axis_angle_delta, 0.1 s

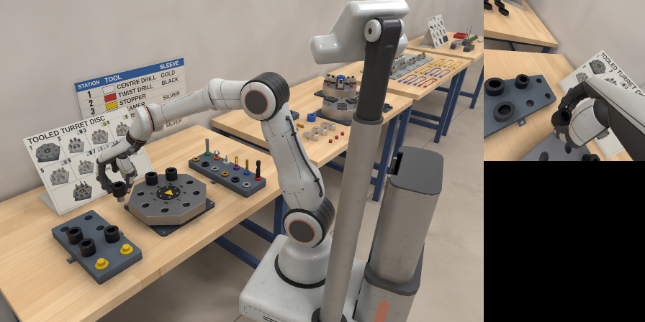R 716 39 138, 0 0 -100, 97 25 -1, 36, tips 21 38 176, 34 96 178, 9 96 177, -14 60 80, -31 60 72. Base. Camera -131 803 855, 39 -78 -50, -89 -45 1

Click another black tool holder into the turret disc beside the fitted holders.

position: -0.5 -4.7 0.8; rotation: -0.45 0.87 -0.23 0.3; gripper: 2.1; thumb: 0.4 4.1 -1.5; index: -0.3 -2.3 -0.7; middle: -0.1 -2.0 -0.8; ring: -0.1 0.2 -0.1; little: 0.1 0.0 0.0
base: 0.0 0.0 0.0
